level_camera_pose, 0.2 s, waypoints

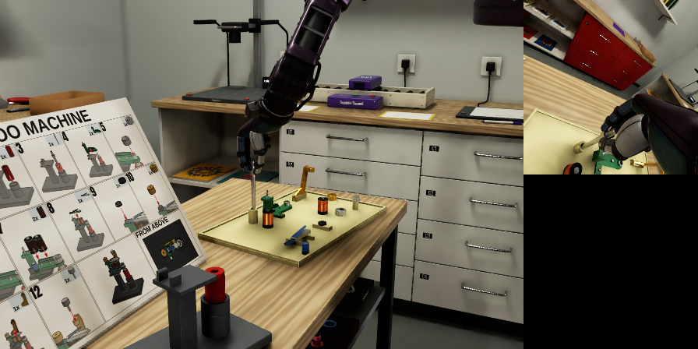R -18 286 1065, 0 100 0, -59 0 80, 7, tips 12 28 104, 20 48 105, 5 48 105, -8 34 49, -18 33 45. Base. Camera 402, 0 27 96, 100 0 0
R495572516500600500441500580007t500500500i500500500m500500500r500500500l500500500 B500500500

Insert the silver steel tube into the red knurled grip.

R496568516500600500441500580000t500508497i499495499m500496499r500501498l500501499
